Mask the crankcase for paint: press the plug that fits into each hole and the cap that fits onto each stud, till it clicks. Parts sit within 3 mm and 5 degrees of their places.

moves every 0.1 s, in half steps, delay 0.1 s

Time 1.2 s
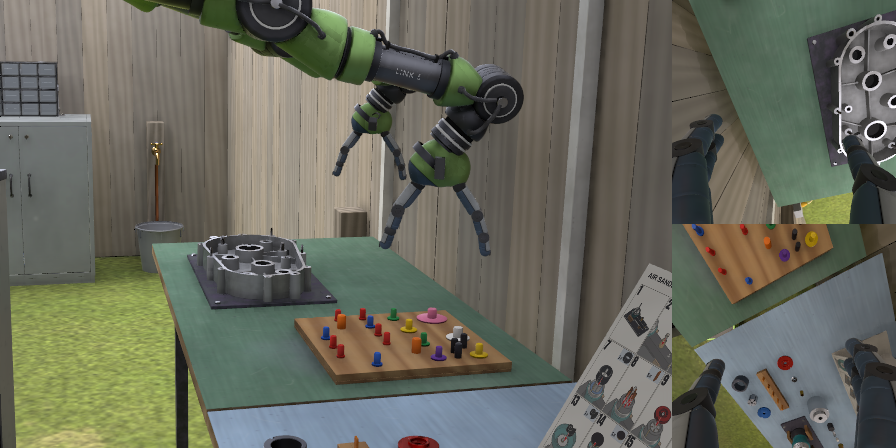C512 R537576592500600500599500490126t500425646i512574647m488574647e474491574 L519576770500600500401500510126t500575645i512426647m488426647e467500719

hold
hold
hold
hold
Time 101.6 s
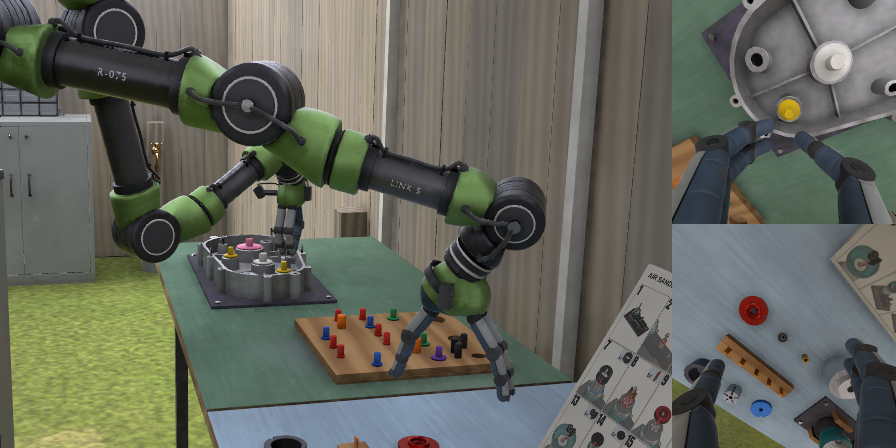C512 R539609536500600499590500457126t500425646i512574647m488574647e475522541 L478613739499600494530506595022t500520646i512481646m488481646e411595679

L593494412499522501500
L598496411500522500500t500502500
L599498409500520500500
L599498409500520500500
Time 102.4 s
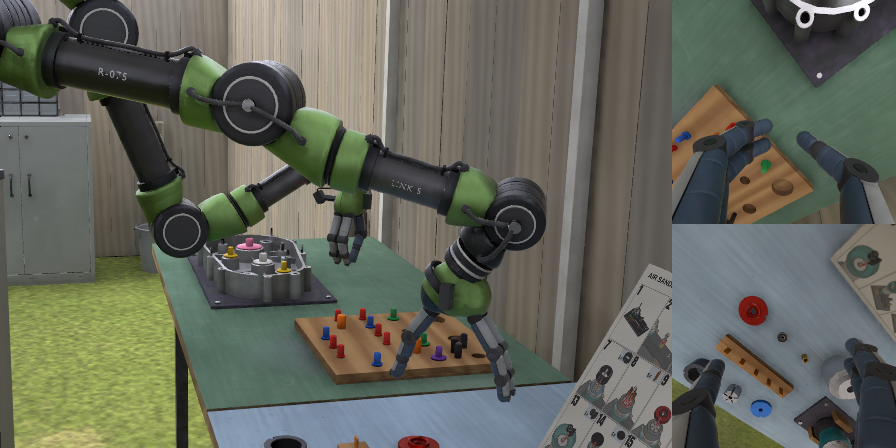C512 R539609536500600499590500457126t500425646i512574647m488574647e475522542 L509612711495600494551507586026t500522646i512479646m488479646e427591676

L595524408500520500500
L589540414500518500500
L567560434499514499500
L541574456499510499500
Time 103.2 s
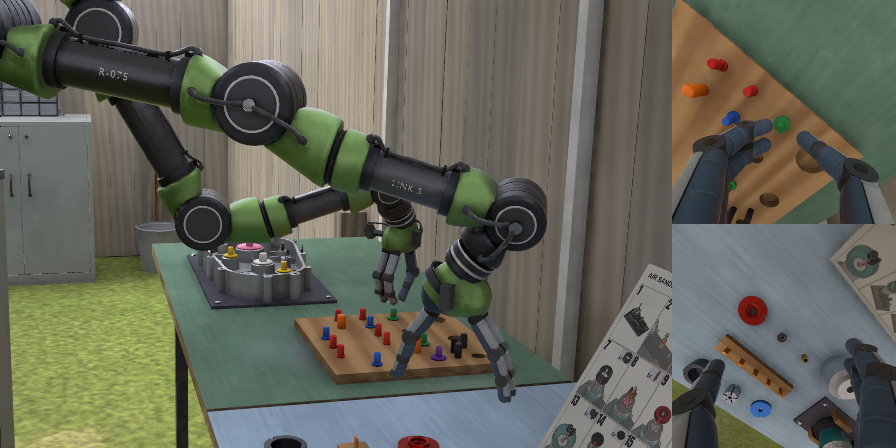C512 R539609536500600499590500457126t500425646i512574647m488574647e475522541 L531627690494600494564508576026t500522646i512479646m488479646e439586671

L497526500
L499516499
hold
hold
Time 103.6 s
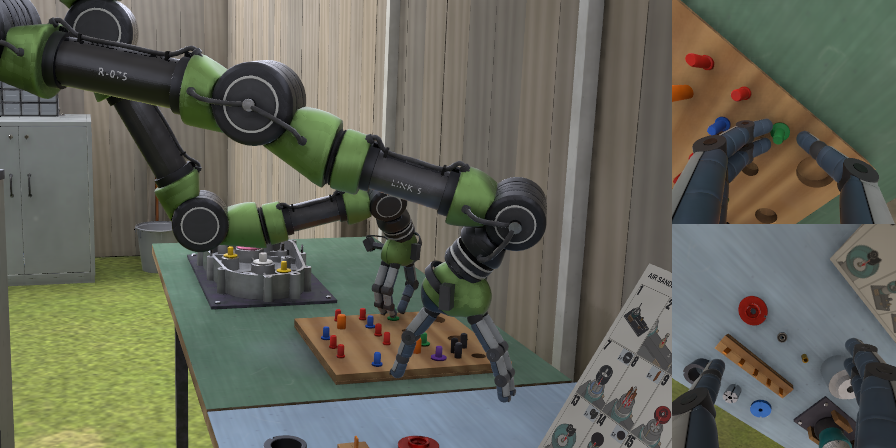C512 R539609536500600499590500457126t500425646i512574647m488574647e475522541 L531632690494600494564508576026t500522646i512479646m488479646e438587671

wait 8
L497496500
L497494500
hold
L497494500
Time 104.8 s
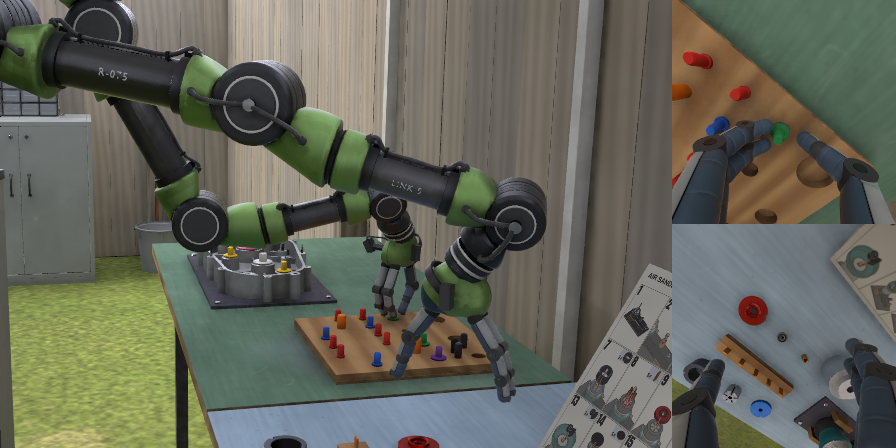C512 R539609536500600499590500457126t500425646i512574647m488574647e475522541 L531632690494600494564508576026t500522646i512479646m488479646e437587671

hold
hold
hold
Lt500495500i500504500m500504500
Li500505500
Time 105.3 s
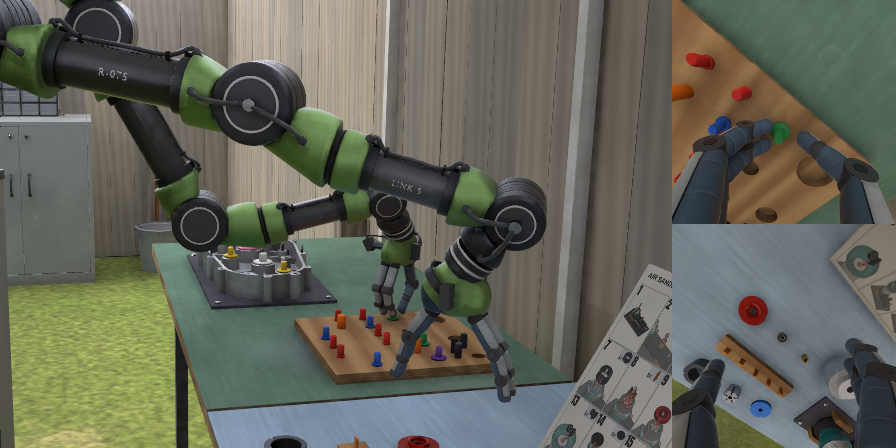C512 R539609536500600499590500457126t500425646i512574647m488574647e475522541 L531632690494600494564508576026t500522646i512479646m488479646e437587671

Lt500495500m500504500
Lt500494500i500505500m500504500
Lt500495500i500505500m500504500
Lt500494500i500505500m500504500
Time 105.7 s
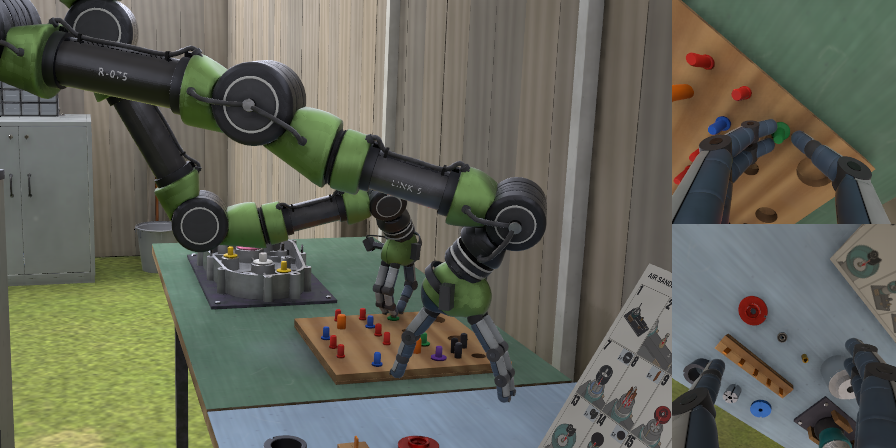C512 R539609536500600499590500457126t500425646i512574647m488574647e475522541 L531632690494600494564508576015t500516646i512485646m488484646e437587671

Lt500494500i500505500m500504500
Lt500494500i500505500m500504500
Lt500494500i500505500m500504500
Lt500497500i500505500m500505500
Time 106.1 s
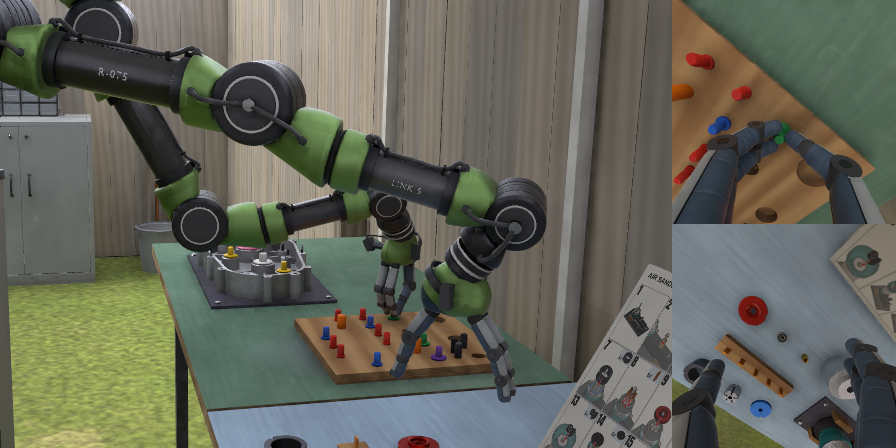C512 R539609536500600499590500457126t500425646i512574647m488574647e475522541 L531632690494600494564508576003t500509646i512490647m488488647e437587671

Li500503500m500501500
Lt500495498i500502499m500503499
Lt500492496i500503498m500505497
Lt500491495i500504497m500507497
Lt500491496i500505498m500508497
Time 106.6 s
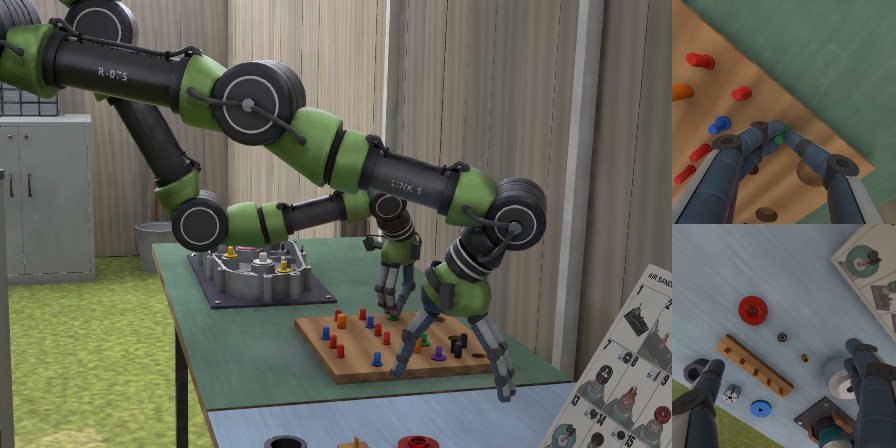C512 R539609536500600499590500457126t500425646i512574647m488574647e475522541 L531632690494600494564508576000t500507646i512493647m488488647e437587671

Li500505498m500506498
hold
L497494500t500495498
L497490500i500503499m500505498
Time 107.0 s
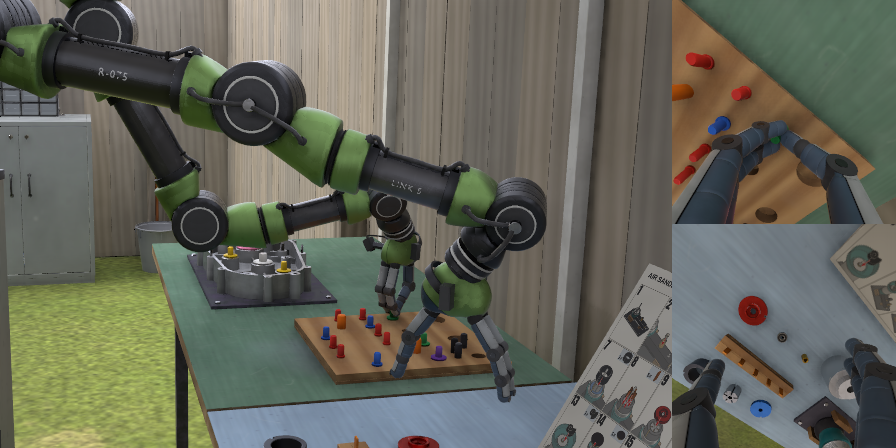C512 R539609536500600499590500457126t500425646i512574647m488574647e475522541 L531632690494600494564508576000t500505644i512494646m488489646e437587671

L499482499t500496499i500502500m500504499
L497474497t500498499i500501500m500503499
L497466497
L496458499
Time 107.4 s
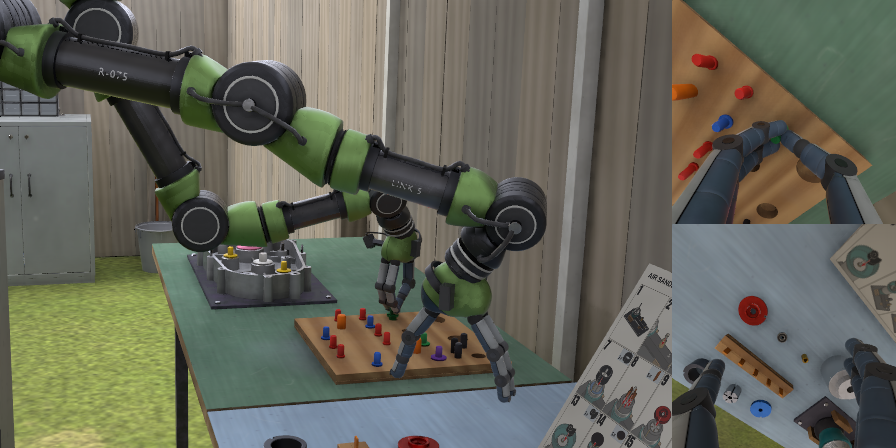C512 R539609536500600499590500457126t500425646i512574647m488574647e475522541 L531630690494600494564508576000t500505645i512494646m488489647e438587671

L495448506500498500500
L492438512500496500500
L484434526500492500500
L472434542500486500500
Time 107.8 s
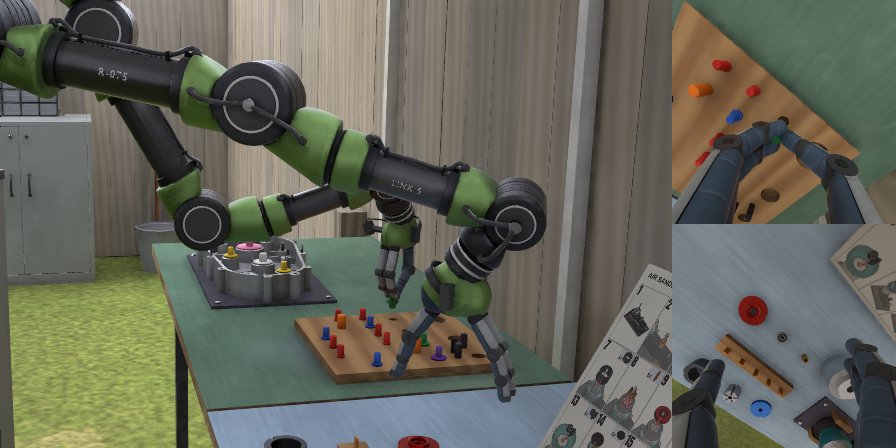C512 R539609536500600499590500457126t500425646i512574647m488574647e475522541 L530622691494600494564508577000t500505645i512494646m488489647e439586671

L458440565500480500500
L446450584500474500500
L438460601499468501500
L434470611499466501500
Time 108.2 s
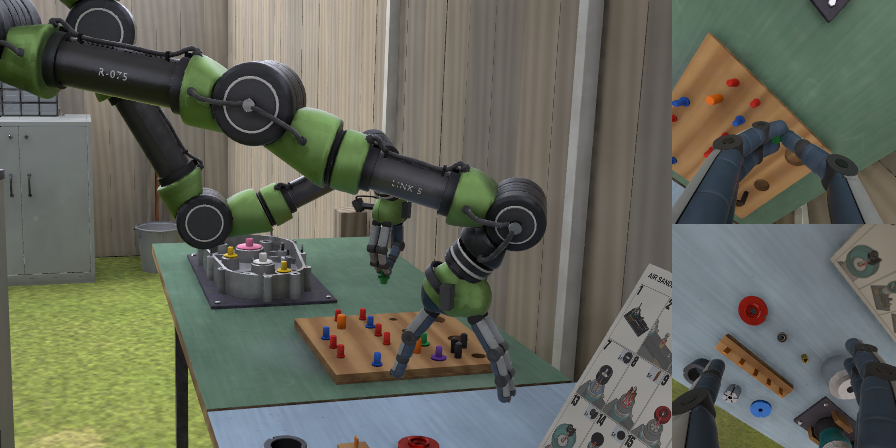C512 R539609536500600500590500457126t500425646i512574647m488574647e475522541 L525612700495600494556508583000t500505645i512494646m488489647e438586674

L433478615500464503500
L433484615501464501500
L431488614501464501500
L429490614500462500500
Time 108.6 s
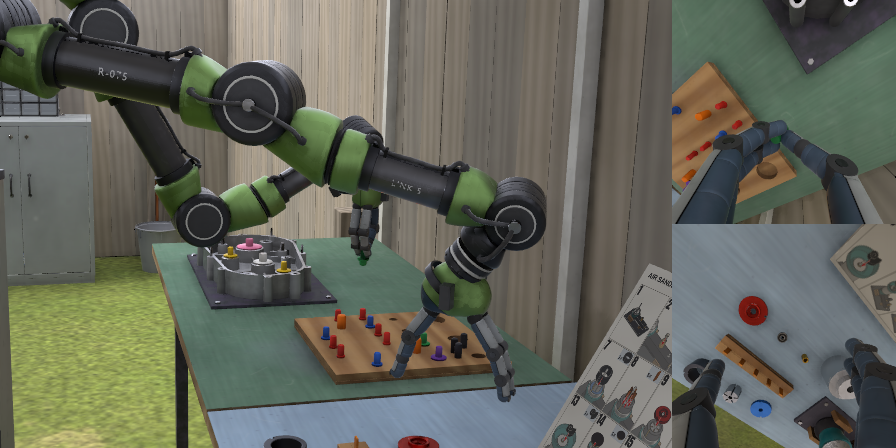C512 R539609536500600499590500457126t500425646i512574647m488574647e475522541 L515608718496600492539509592000t500505645i512494646m488489647e435587680

L427494615501462501500
L429494617501462501500
L431496617503464500500t500497499m500504499
L433500615501464499500
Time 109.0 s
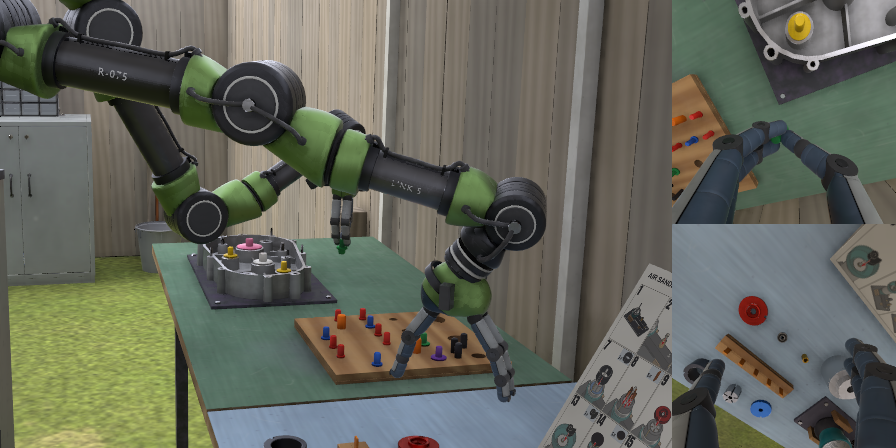C512 R539609536500600499590500457126t500425646i512574647m488574647e475522541 L503607737498600492518509598000t500505645i512494646m488489647e433587687

L431502614500464500500
L431500617501462501500
L432500620501462501500
L433500621503462500500
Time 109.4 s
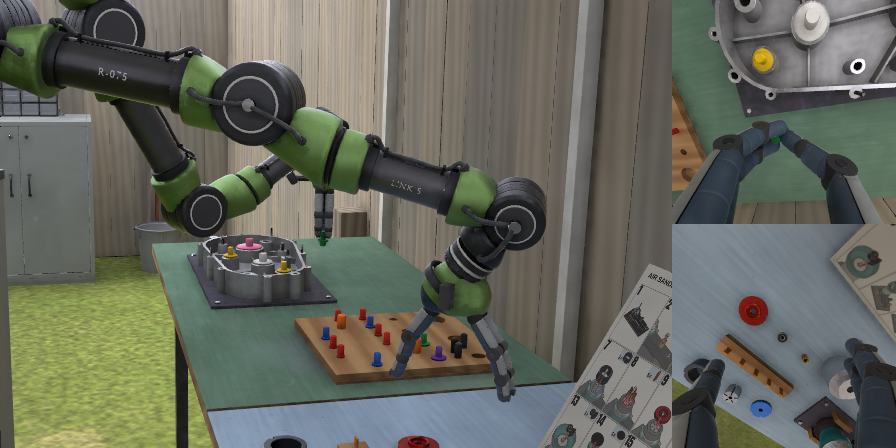C512 R539609536500600499590500457126t500425646i512574647m488574647e475522541 L493608756500600491498509600000t500505645i512494646m488489647e431585695

L432500620503464500500
L427500618503464500500t500496498i500502499
L424498618500464500500m500505498
L426500620500462500500
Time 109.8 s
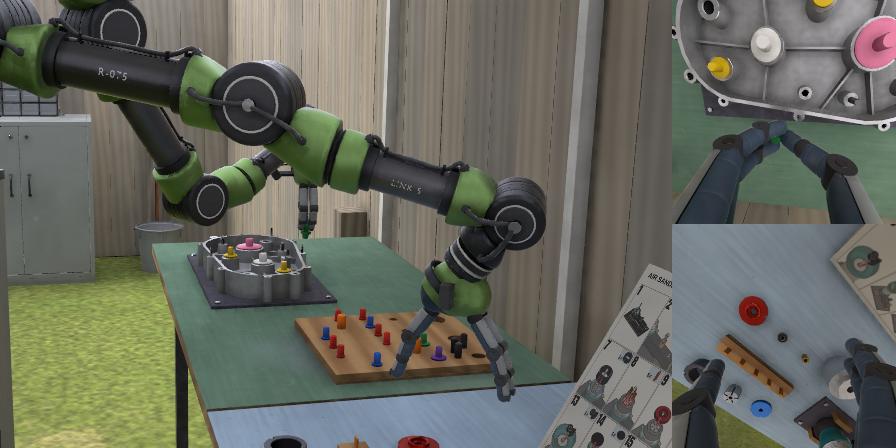C512 R539609536500600499590500457126t500425646i512574647m488574647e475522541 L482608776501600492477508597000t500505645i512494646m488489647e430581704

L429500617500464500500
L433502612503464500500
L437502602503468500500
L443502592503470500500
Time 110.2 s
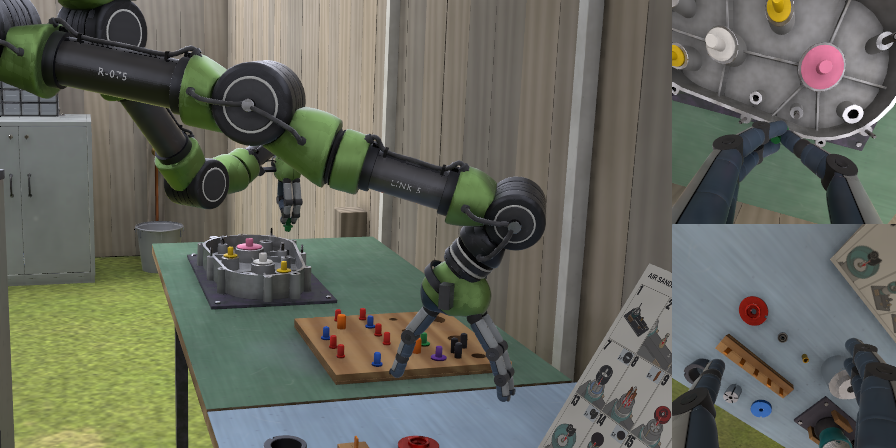C512 R539609536500600499590500457126t500425646i512574647m488574647e475522541 L471609795503600491457509590000t500505645i512495646m488489647e429575716

L451504578503474500500
L458506565503478500500
L465510552501482501500
L467514543500484500500
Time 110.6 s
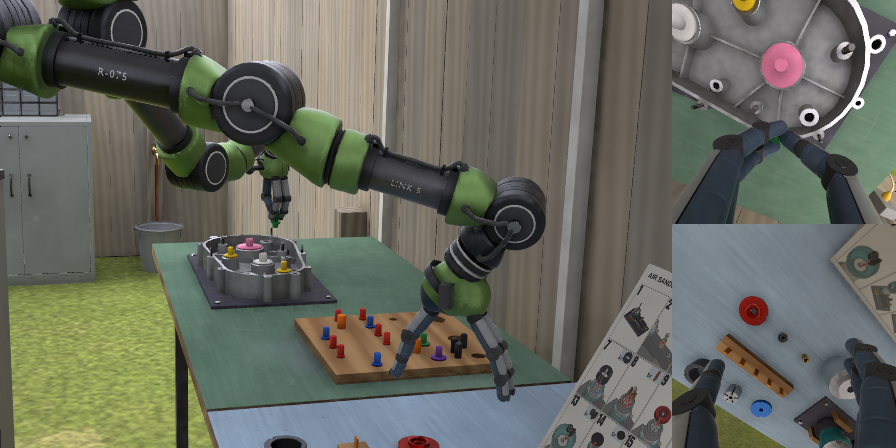C512 R539609536500600499590500457126t500425646i512574647m488574647e475522541 L463610809504600493444508582000t500505645i512495646m488489647e428568725

L474516533500488500500
L478522523
L488522513503496500500
L493522504
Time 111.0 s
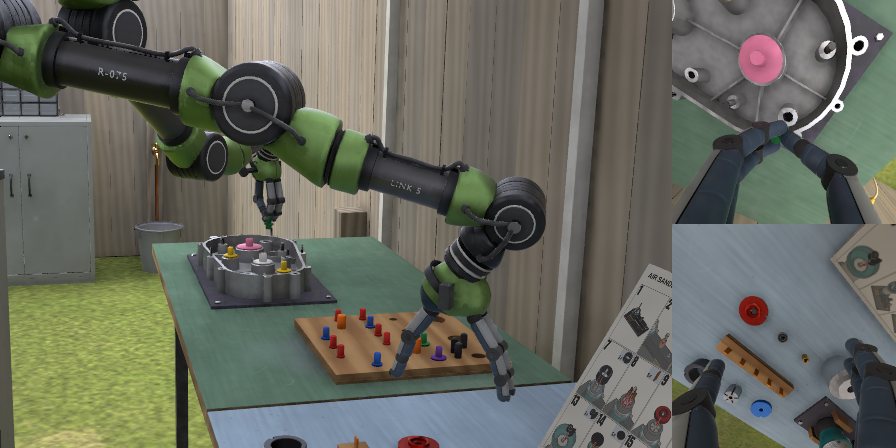C512 R539609536500600499590500457126t500425646i512574647m488574647e475522541 L458613816504600493438508578000t500505645i512495646m488489647e427564730

L497518500
L496516496
L496514496
hold
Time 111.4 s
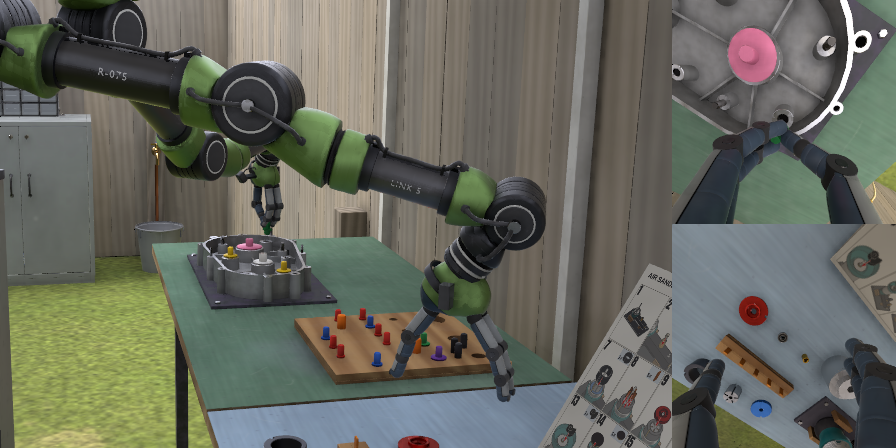C512 R539609536500600499590500457126t500425646i512574647m488574647e475522541 L458616817504600494437508577000t500505645i512495646m488489647e427564730

hold
L497500497
hold
L497498497
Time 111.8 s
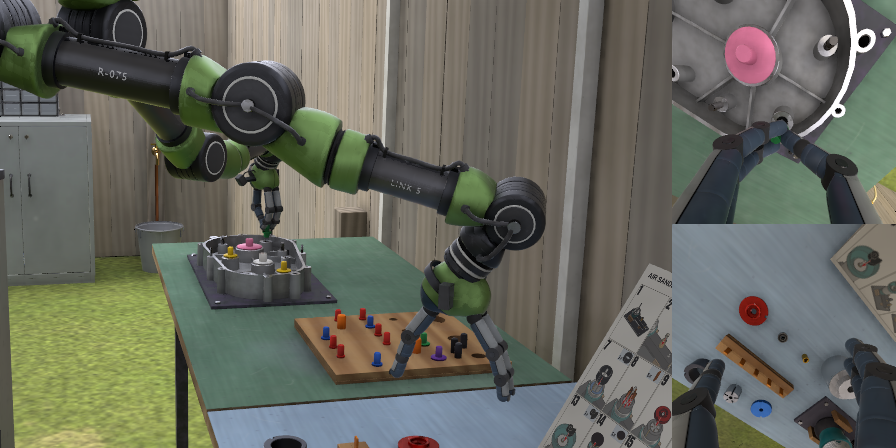C512 R539609536500600499590500457126t500425646i512574647m488574647e475522541 L457618817504600494437507577000t500505645i512495646m488489647e427565729

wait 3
L496498499500500497500
L496500499500500494500
L494504500498500493500
L494506500500500494500
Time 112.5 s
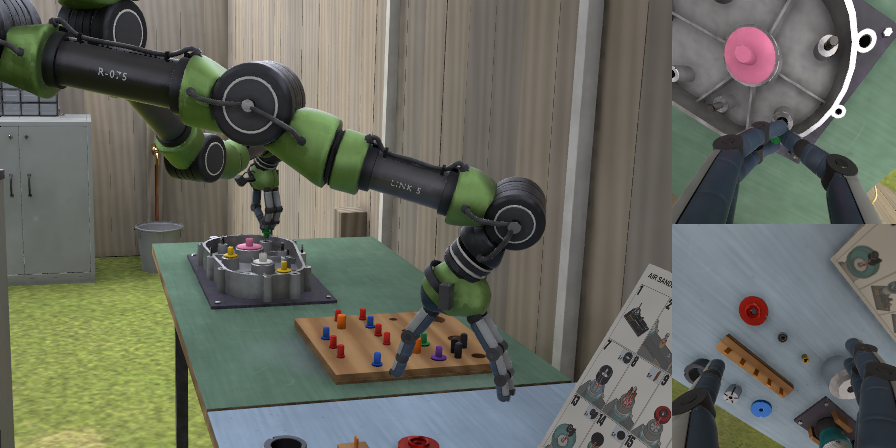C512 R539609536500600499590500457126t500425646i512574647m488574647e475522541 L457618817505600494437508577000t500505645i512495646m488489647e426565729

L494508500
L496508499500500497500
L496508499
L496508499
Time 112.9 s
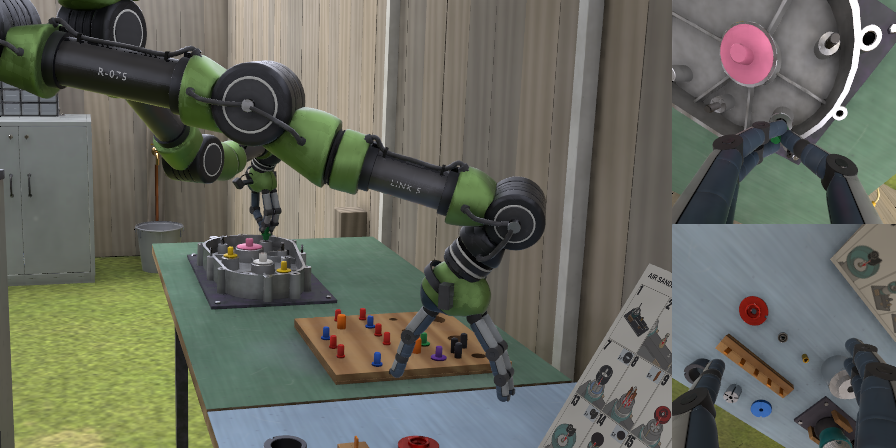C512 R539609536500600499590500457126t500425646i512574647m488574647e475522541 L457620817508599494437510577000t500505645i512495646m488489647e425566729

L497508497
L497506497
L497506497
hold
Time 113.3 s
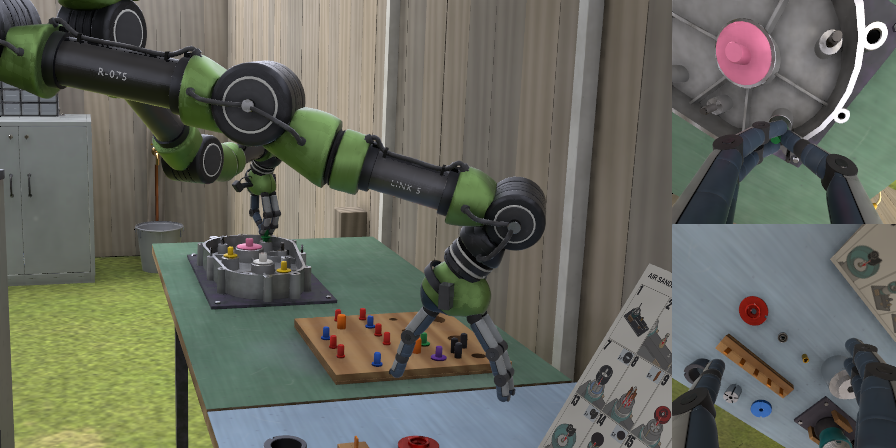C512 R539609536500600499590500457126t500425646i512574647m488574647e475522541 L457621817508599493437511577000t500505645i512495646m488489647e425566729

hold
hold
Lt500497499m500504499
Li500501500m500503499
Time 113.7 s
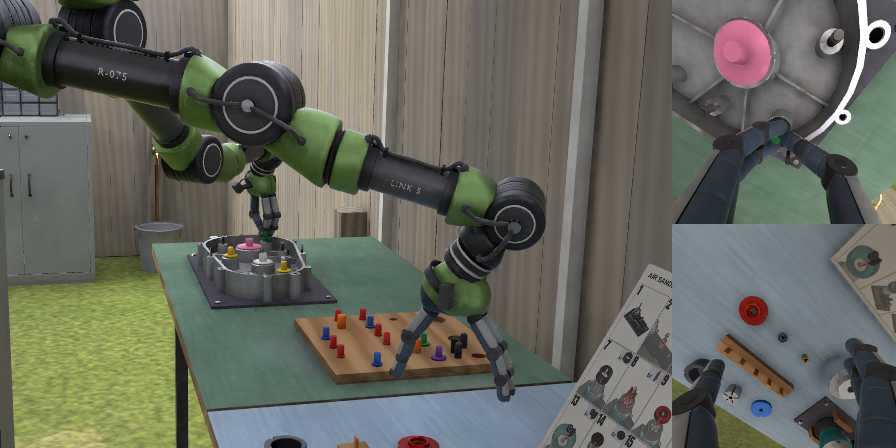C512 R539609536500600499590500457126t500425646i512574647m488574647e475522541 L456622817508599493437510577000t500505645i512495646m488489647e425566729

hold
hold
L497500497
L497504497
L499508499
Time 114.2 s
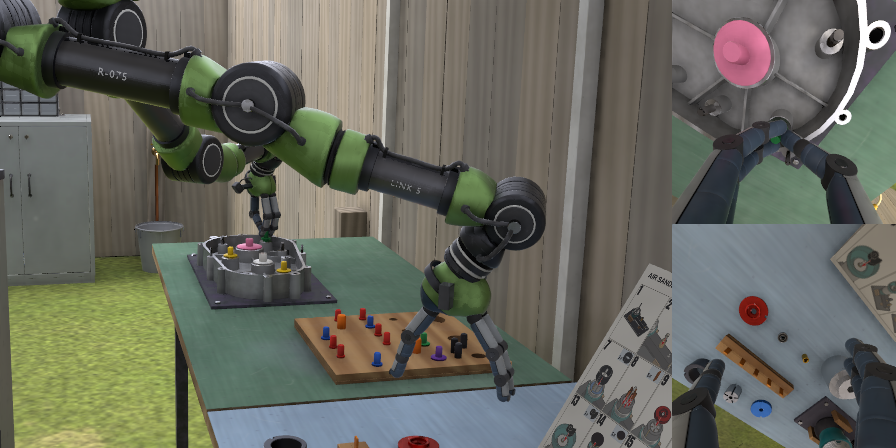C512 R539609536500600499590500457126t500425646i512574647m488574647e475522541 L456622817508599493437510577000t500505645i512494646m488489647e425566729

L499510499
L499508499
L499508499
L499508499i500502499m500504499
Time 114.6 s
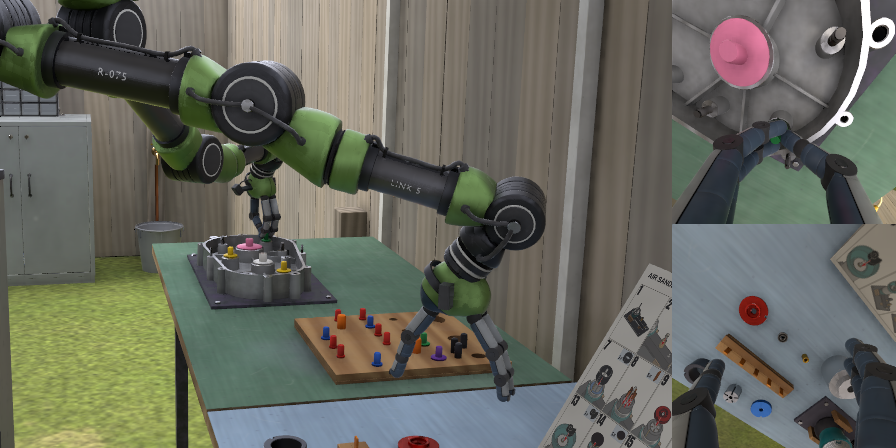C512 R539609536500600499590500457126t500425646i512574647m488574647e475522541 L456623817508599493437510577000t500505645i512494646m488489647e425566729

Lt500496499
Lm500505498
Li500502499
hold
hold
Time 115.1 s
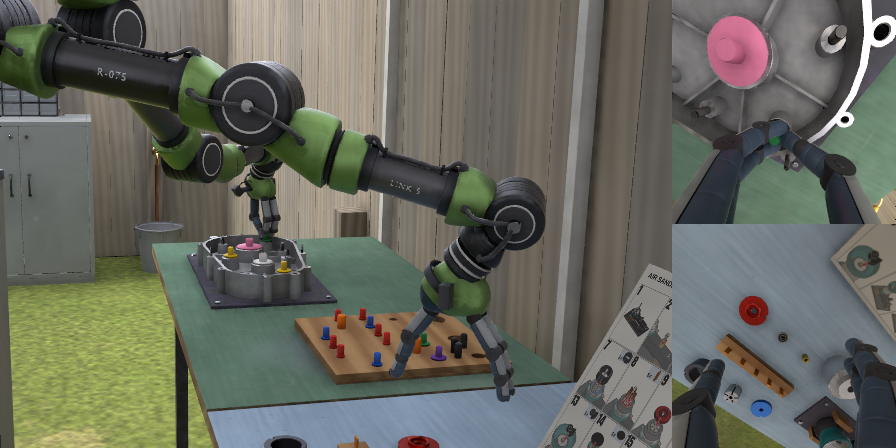C512 R539609536500600499590500457126t500425646i512574647m488574647e475522542 L456624817508599493438510577000t500504645i512495646m488490646e425566729

L500500497
L498498496
L497496497
L497494497
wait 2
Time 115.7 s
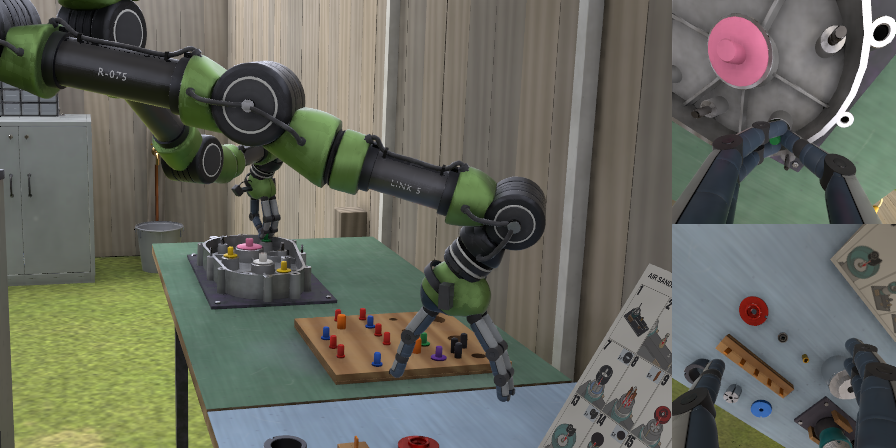C512 R539609536500600499590500457126t500425646i512574647m488574647e475522541 L456624817508599493437511577000t500504645i512495646m488490646e425566729

hold
hold
L497494497
hold
L497492497
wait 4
Lt500497498i500502499m500504498
Lt500503499i500497500m500500499
Lt500510500i500491501m500496500
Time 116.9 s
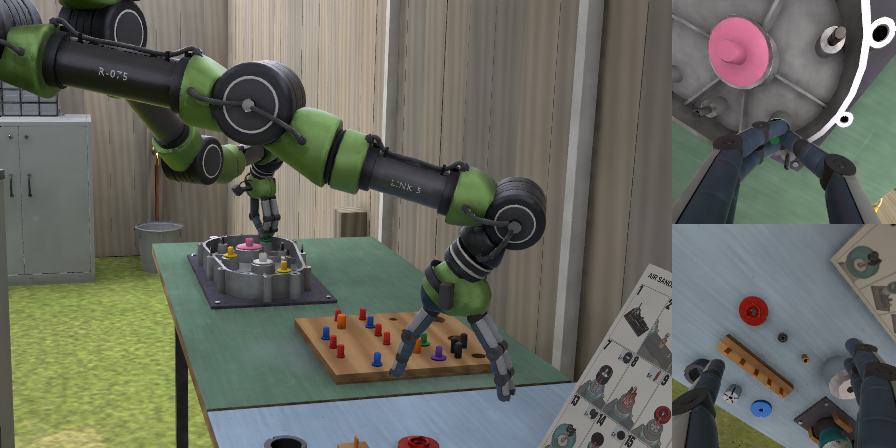C512 R539609536500600499590500457126t500425646i512574647m488574647e475522541 L456623817508599493437510577000t500504645i512494646m488490646e425566729

L497492497t500512501i500490501m500494500
Lt500511501i500489501
Lt500506501i500490501m500496500
Lt500502500i500492501m500497500
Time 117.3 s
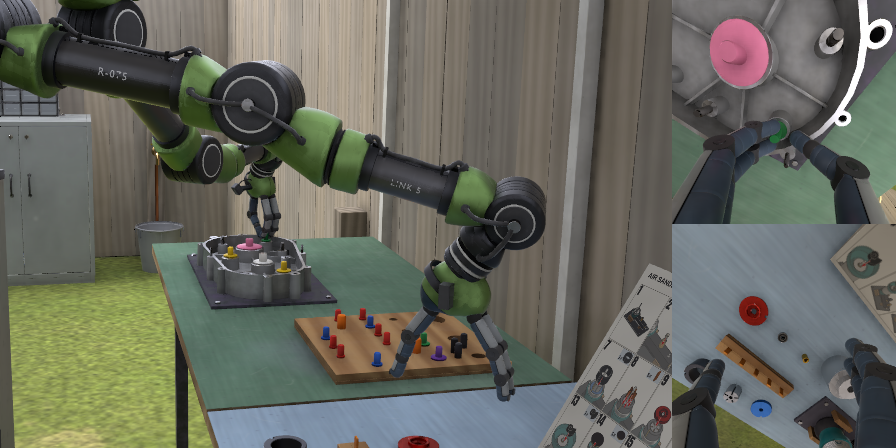C512 R539609536500600499590500457126t500425646i512574647m488574647e475522541 L456623817508599493437510577014t500516646i512486646m488484647e425566729

Li500497500
Li500501500m500499500
L499498499i500503500m500501500
Lm500502500
hold
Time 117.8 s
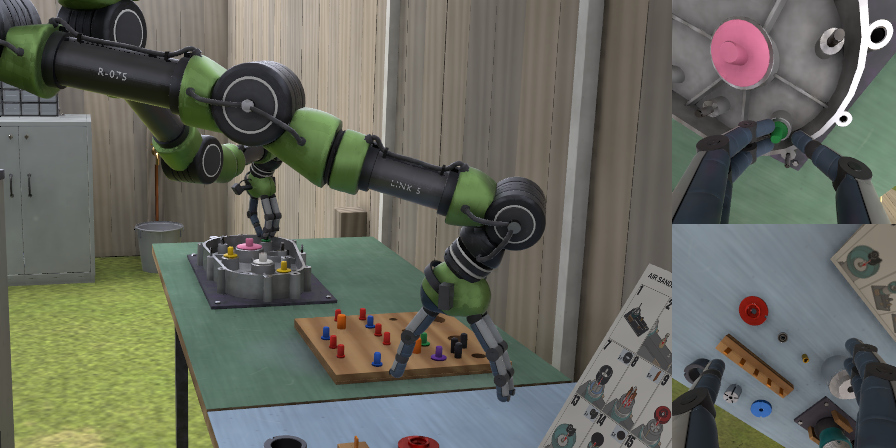C512 R539609536500600499590500457126t500425646i512574647m488574647e475522541 L456623817508599493437510577018t500517646i512482647m488482647e425566729

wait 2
L497492497
L497486497
L497476497
L498468496
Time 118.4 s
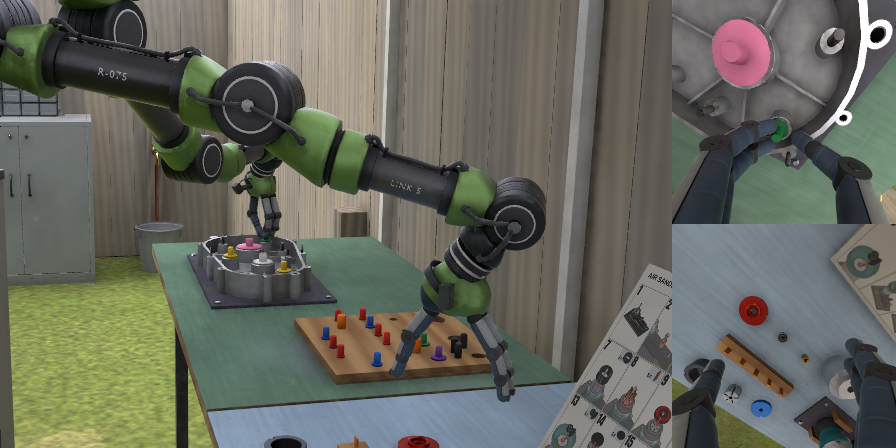C512 R539609536500600499590500457126t500425646i512574647m488574647e475522541 L456622817508599493437510577016t500517646i512484647m488484647e425566729

L500460492500502500500
L505458483500504500500
L513462466500510500500
L524472448500516500500
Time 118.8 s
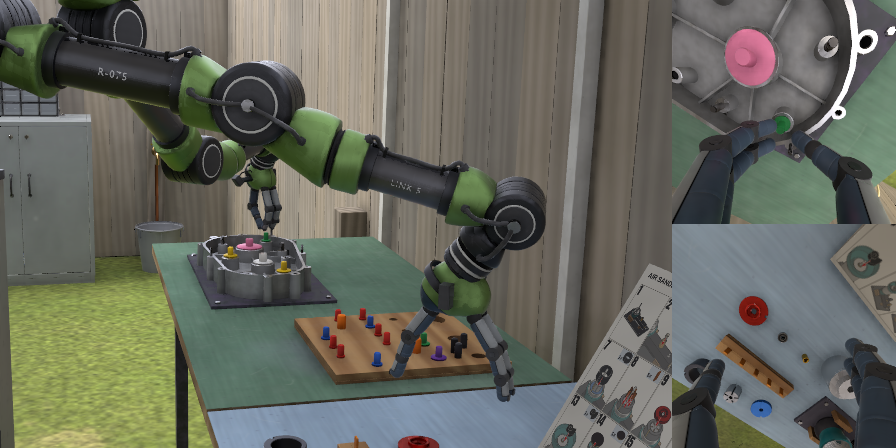C512 R539609536500600499590500457126t500425646i512574647m488574647e475522541 L457617816508599493438510578016t500517646i512484647m488484647e425567728

L533480430500522500500
L543486417500528500500
L551492405500534500500
L555496395500538500500
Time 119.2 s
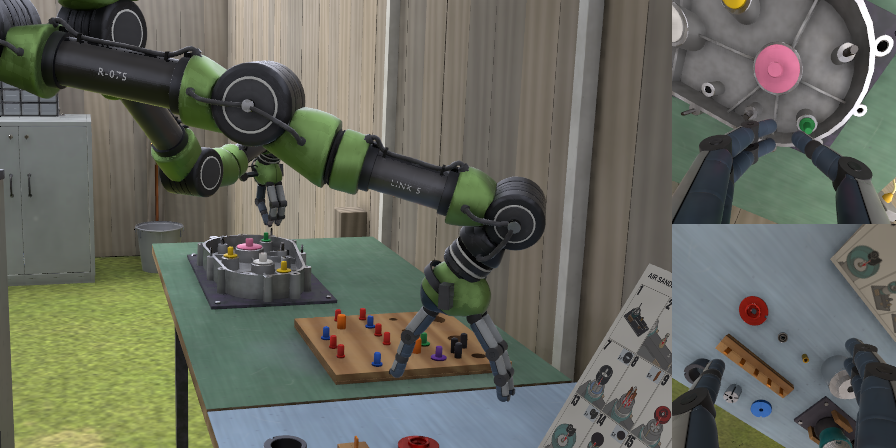C512 R539609536500600499590500457126t500425646i512574647m488574647e475522541 L462613806507599493447510584016t500517646i512484647m488484647e425572721

L556498385500540500500
L556498379500540500500
L557498375500542500500
L558496374500542500500t500503500i500498500m500498500
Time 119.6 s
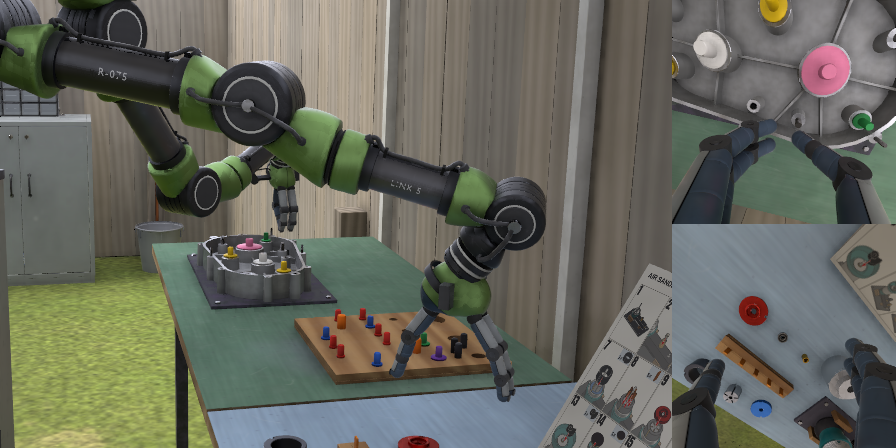C512 R539609536500600499590500457126t500425646i512574647m488574647e475522541 L471613789505600492466509594016t500517646i512484647m488484647e426580709

L563494375500544500500
L566492378500542500500t500502500
L565492375500542500500
L564494373499542501500m500499500
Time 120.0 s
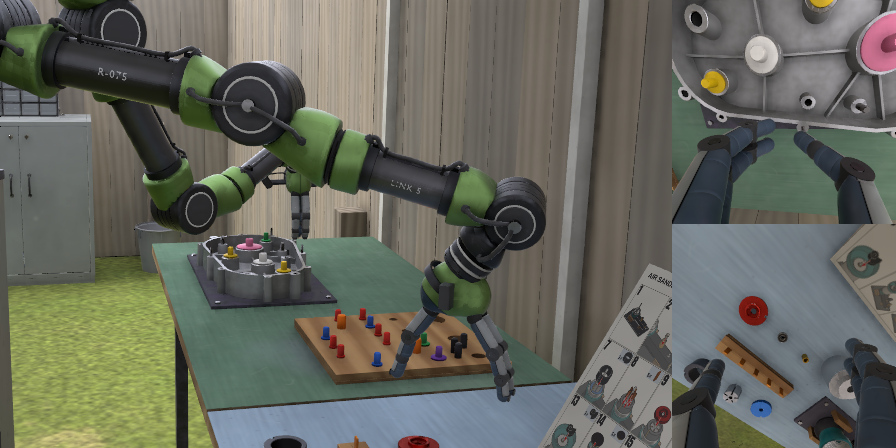C512 R539609536500600499590500457126t500425646i512574647m488574647e475522541 L481612769503600492490508599020t500520646i512482647m488482647e425586698

L561496371499544501500
L563498372500544500500
L564498371500544500500
L565500372500542500500
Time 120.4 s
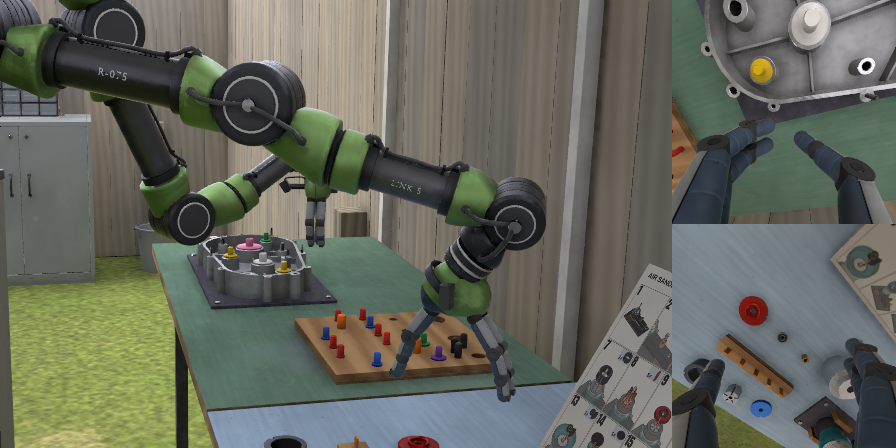C512 R539609536500600499590500457126t500425646i512574647m488574647e475522542 L492612748500600492514508599021t500520646i512482647m488482647e426589689

L567500371500542500500
L567502371500542500500
L565502369500542500500
L565500369499542499500
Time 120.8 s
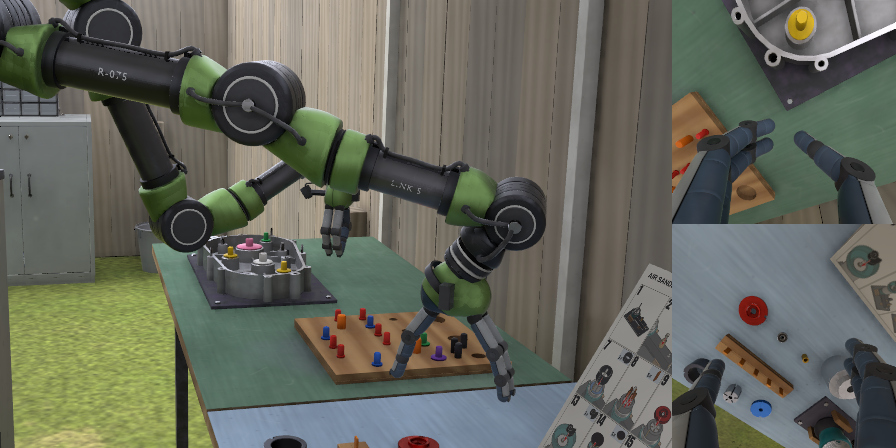C512 R539609536500600499590500457126t500425646i512574647m488574647e475522542 L503612727498600493537508593021t500520646i512482647m488482647e427590681

L564498371499542499500
L565498372500544500500
L563500372500544500500
L560502372499544501500
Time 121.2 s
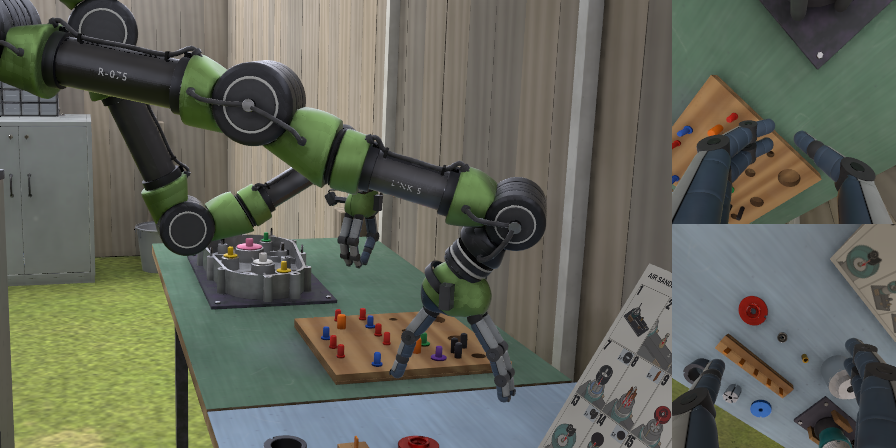C512 R539609536500600499590500457126t500425646i512574647m488574647e475522542 L514612706496600494558508581021t500520646i512482647m488482647e430590675

L558502374499542501500
L558506377500542500500
L564508376499542499500
L568510378499542499500
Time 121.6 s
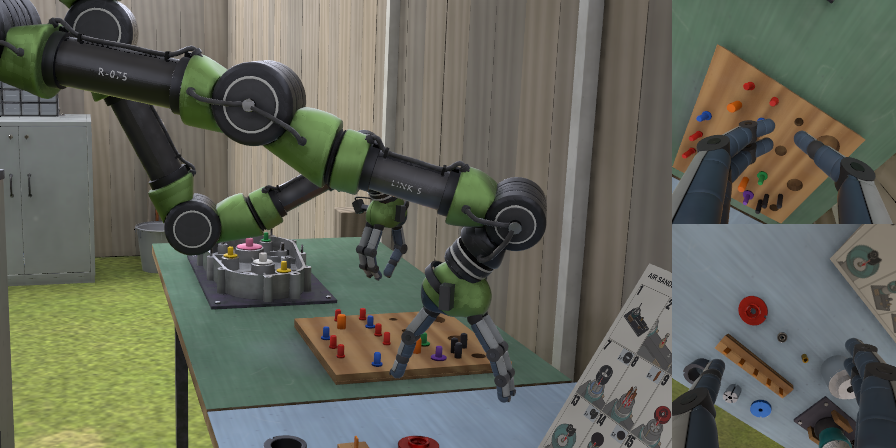C512 R539609536500600499590500457126t500425646i512574647m488574647e475522541 L525613686493600495576508565021t500520646i512482647m488482647e435588670

L568512380499540499500
L563514386500538500500
L552518398500534500500
L541522412500530500500
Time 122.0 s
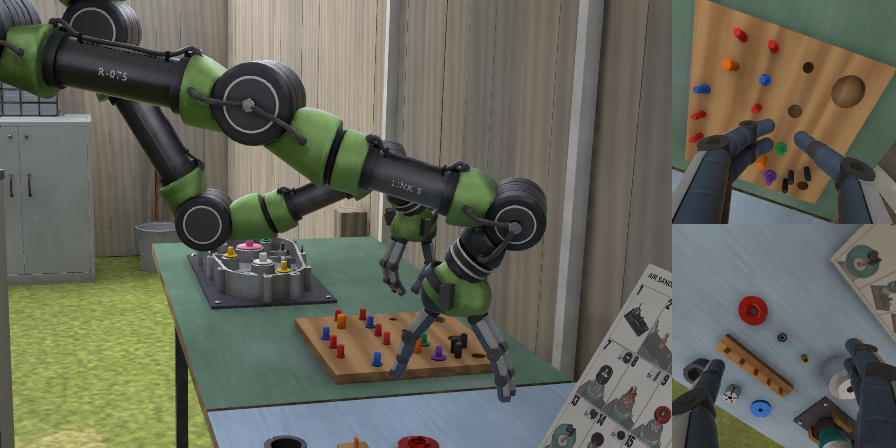C512 R539609536500600499590500457126t500425646i512574647m488574647e475522541 L536615666492600497589509545021t500520646i512482647m488482647e442584664

L530532433499524499500
L521538451499518499500
L510546471499512499500
L504546487
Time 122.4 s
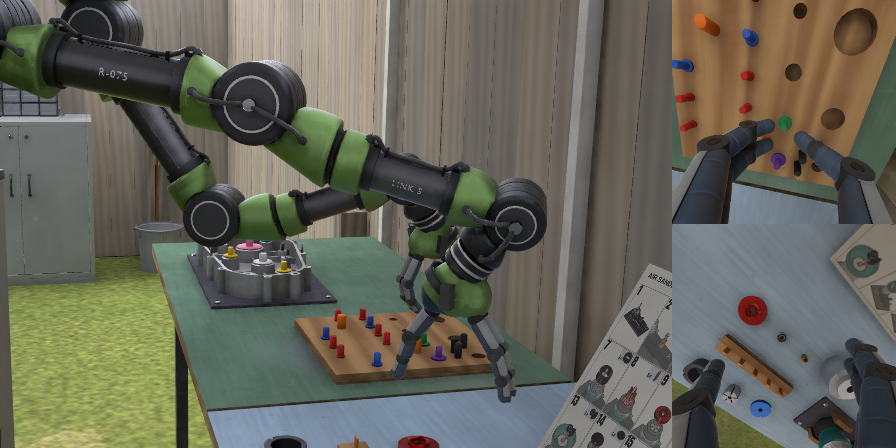C512 R539609536500600500590500457126t500425646i512574647m488574647e475522541 L542620654491600498594509532021t500520646i512482647m488482647e446581660

L498542496
L497536500
L499530501
L499524501
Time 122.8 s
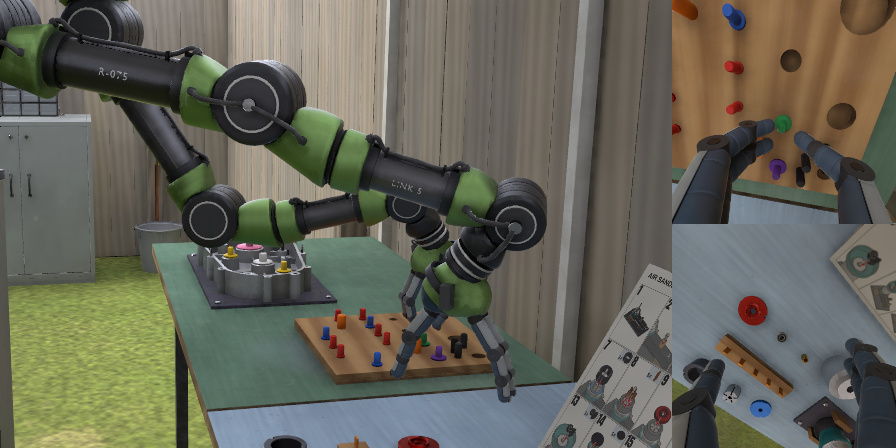C512 R539609536500600500590500457126t500425646i512574647m488574647e475522541 L543627652491600498595509529021t500520646i512482647m488482647e446582659

L499520501
L497514503
L497510503
hold
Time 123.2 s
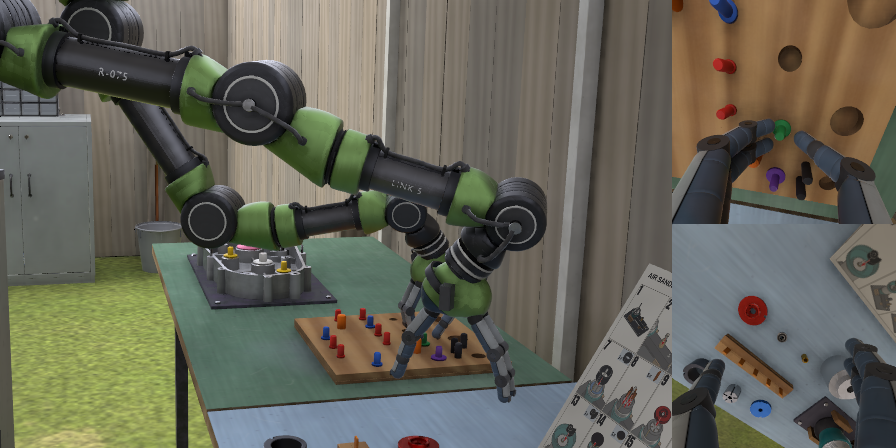C512 R539609536500600500590500457126t500425646i512574647m488574647e475522541 L543631652491600498595509529021t500520646i512482647m488482647e445582659

L497502500
hold
hold
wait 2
Lt500495500i500506500m500505500
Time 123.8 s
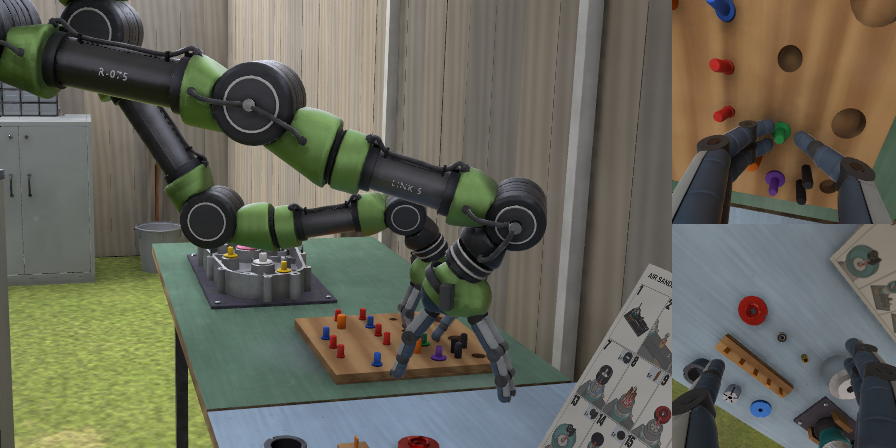C512 R539609536500600500590500457126t500425646i512574647m488574647e475522541 L543632652492600498595509529021t500520646i512482647m488482647e445582659

hold
Lt500495500m500505500
Lt500495500i500506500m500506500
Lt500495500i500506500m500506500
